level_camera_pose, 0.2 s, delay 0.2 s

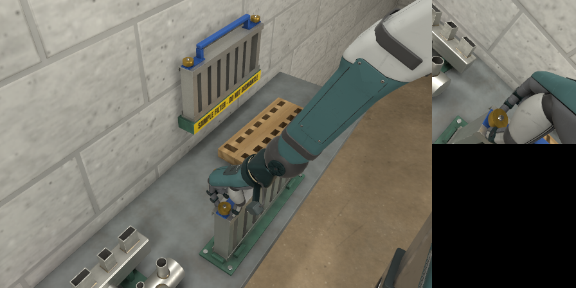R 24 648 508, 1 100 0, -82 1 58, 16, tips 17 26 124, 14 69 125, 6 45 69. Base. Camera 844, 0 67 74, 100 0 0
R506662377501600500418501558016t500500500i500500500m500500500 B500500500

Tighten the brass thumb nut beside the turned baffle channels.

R506662377501600500418501558008t480506500i518493500m500500499
